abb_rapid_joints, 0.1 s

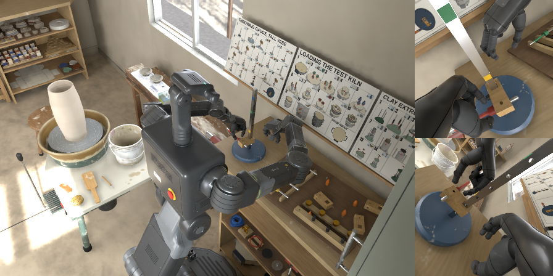R joints 77 4 -89 53 105 -44 -57, 571 111 116, 22 10 -97, 0 99 10, 50, tips 15 14 124, 24 79 126, 6 79 126, -10 40 66, -21 39 59. L joints 30 54 -38 115 44 -65 46, 458 230 99, -1 -21 -98, -100 6 0, 16, tips 15 -25 124, 15 -67 126, 7 -45 65, -10 -40 58, -22 -41 52. Torso joints 384. Base. Camera -471 -775 1315, 44 60 -67, 81 -59 0
T_ROB_R: MoveAbsJ [77.1,4.4,-88.6,53.2,105.4,-44.1,-56.9], vmax, fine, tool0;
T_ROB_R: g_MoveTo 50.3;
T_ROB_R: Set_thumb [14.9,14.0,124.3];
T_ROB_R: Set_index [23.6,79.1,125.5];
T_ROB_R: Set_middle [5.8,79.5,125.7];
T_ROB_R: Set_ring [-9.5,40.2,65.6];
T_ROB_R: Set_little [-21.5,39.1,59.2];
T_ROB_L: MoveAbsJ [29.5,54.1,-38.4,115.0,43.8,-64.5,46.2], vmax, fine, tool0;
T_ROB_L: g_MoveTo 15.8;
T_ROB_L: Set_thumb [14.6,-25.3,124.2];
T_ROB_L: Set_index [14.7,-67.3,125.7];
T_ROB_L: Set_middle [6.6,-44.9,64.9];
T_ROB_L: Set_ring [-10.0,-40.3,58.1];
T_ROB_L: Set_little [-22.3,-40.8,51.9];
Set_torso [383.8];
Set_base [0.0,0.0,0.0];

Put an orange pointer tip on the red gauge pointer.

T_ROB_R: Set_thumb [14.7,14.0,124.3];
T_ROB_R: Set_index [23.6,79.5,125.5];
T_ROB_R: Set_middle [5.8,79.8,125.8];
T_ROB_R: Set_ring [-9.5,40.1,65.2];
T_ROB_R: Set_little [-21.4,38.9,59.2];
T_ROB_L: MoveAbsJ [30.5,55.4,-37.4,115.5,46.2,-65.3,45.5], vmax, fine, tool0;
T_ROB_L: g_MoveTo 15.5;
T_ROB_L: Set_thumb [14.7,-25.6,124.2];
T_ROB_L: Set_index [14.5,-67.9,125.7];
T_ROB_L: Set_middle [6.6,-43.8,71.5];
T_ROB_L: Set_ring [-10.1,-40.2,62.2];
T_ROB_L: Set_little [-21.2,-39.7,56.7];
